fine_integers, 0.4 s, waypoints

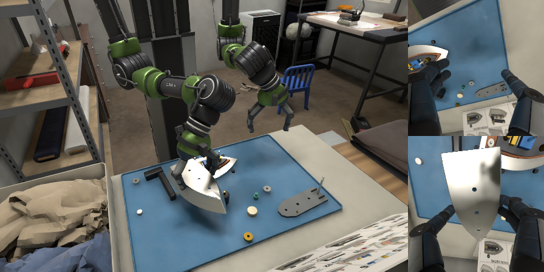R 515 -87 933, 0 0 -100, -31 95 0, 75, tips 0 -46 145, 12 48 147, -12 46 147. L 418 199 955, 0 0 -100, 43 90 0, 93, tips 0 56 145, 12 -55 146, -12 -54 146. Base. Camera 975 -220 1419, -76 27 -59, 36 93 -4
51487,-8692,93265,-4849,31030,-42,7514,0,-4552,14497,1151,4764,14661,-1152,4579,14657,41759,19919,95546,6915,30636,-29,9329,0,5595,14506,1152,-5483,14626,-1151,-5406,14640,0,0,0

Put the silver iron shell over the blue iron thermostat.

44399,-4687,93798,-13345,28522,-5,6030,0,-1925,14045,1151,2414,14381,-1151,2433,14379,41791,19927,95535,6915,30633,-28,9364,0,5621,14503,1152,-5491,14618,-1151,-5414,14632,-29,49,-1
